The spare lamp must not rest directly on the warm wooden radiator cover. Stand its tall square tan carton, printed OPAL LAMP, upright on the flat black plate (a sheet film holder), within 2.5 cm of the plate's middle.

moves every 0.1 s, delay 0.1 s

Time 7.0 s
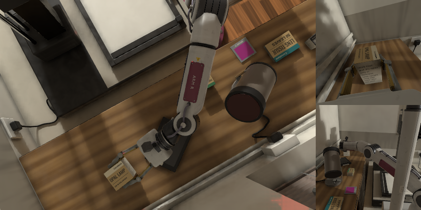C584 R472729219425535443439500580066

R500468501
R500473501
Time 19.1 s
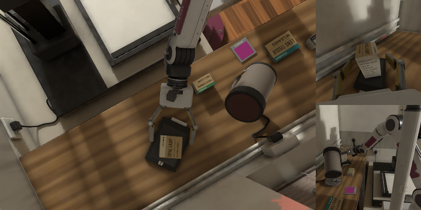C584 R513725248491538408400500510115

R503470549
R503470548
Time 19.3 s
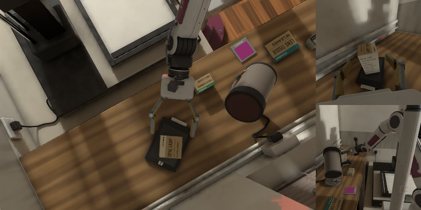C584 R514721255491538408400500510115

R502474542
R502479534
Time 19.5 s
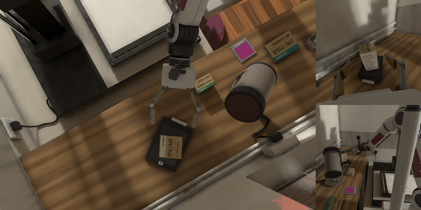C584 R515717262491538408400500510115

R501486524
R501492515
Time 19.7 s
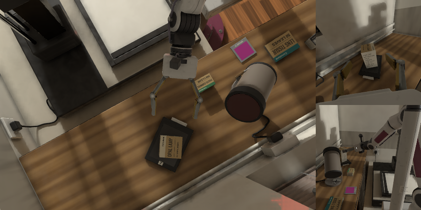C584 R515713268491538408400500510115

R501496508
hold
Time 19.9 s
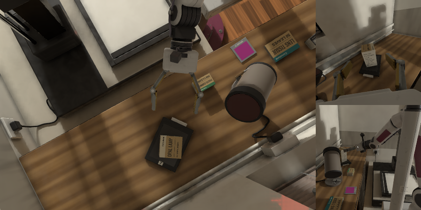C584 R515711271491538408400500510115

hold
hold
